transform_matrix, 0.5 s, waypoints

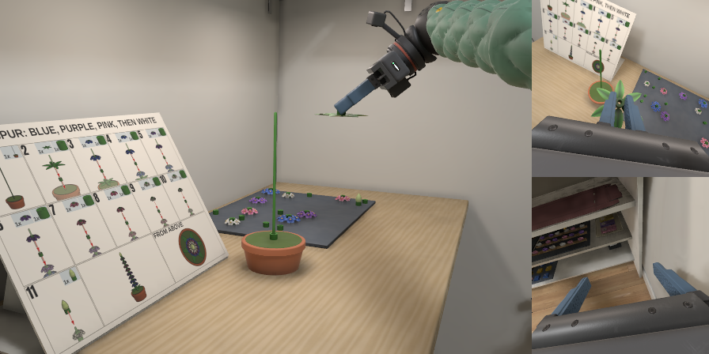R 454 -242 565, 84 0 -54, 0 -100 0, 110. L 804 301 1044, 72 27 -64, 35 -93 0, 15. Base. Camera 492 1173 1082, 46 -87 -18, -88 -47 1
right matrix: 0.542 0.000 0.841 0.454 0.002 -1.000 -0.001 -0.242 0.841 0.002 -0.542 0.565; gripper: 0.110
left matrix: 0.598 0.355 0.719 0.804 0.230 -0.935 0.270 0.301 0.768 0.004 -0.641 1.044; gripper: 0.015
base: 0.000 0.000 0.000

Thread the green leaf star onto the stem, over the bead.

right matrix: 0.541 0.000 0.841 0.454 0.000 -1.000 0.000 -0.242 0.841 0.000 -0.541 0.565
left matrix: 0.595 0.381 0.708 0.818 0.244 -0.925 0.293 0.370 0.766 -0.002 -0.643 1.070; gripper: 0.012
base: -0.001 0.000 0.000
